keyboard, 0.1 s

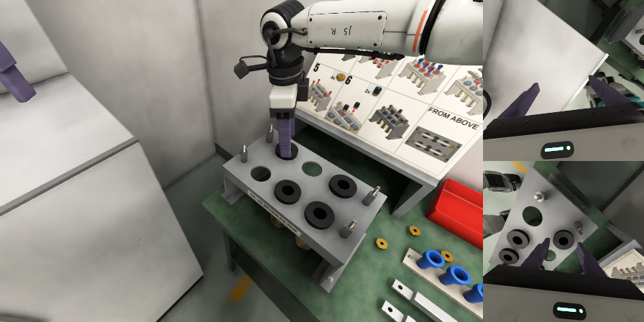R 117 384 396, 18 98 -5, 25 0 97, 70. L -370 164 273, 0 100 0, 100 0 -5, 128. Base. Head 3 49. Camera 592, 0 76 65, 100 0 0

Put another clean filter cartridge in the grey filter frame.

B 0 0 -0.6
